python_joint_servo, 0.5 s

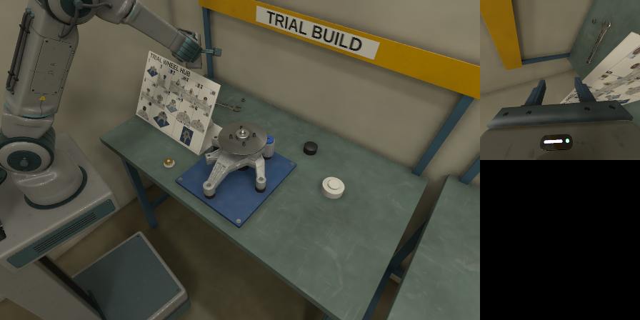R joints 22 28 25 109 -91 -28 -37, 670 119 356, 61 59 -53, -35 -40 -85, 58. Torso joints 605. Base. Camera 94 -734 882, 46 50 -73, 74 -67 1
arm.servo_j([0.375, 0.497, 0.438, 1.906, -1.596, -0.482, -0.653])
arm.gripper.move(0.058)
torso.move(0.605)
base.move(0.000, 0.000, 0.000)

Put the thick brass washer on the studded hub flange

arm.servo_j([0.173, 0.395, 0.489, 2.178, -1.702, 0.169, -0.543])
torso.move(0.606)
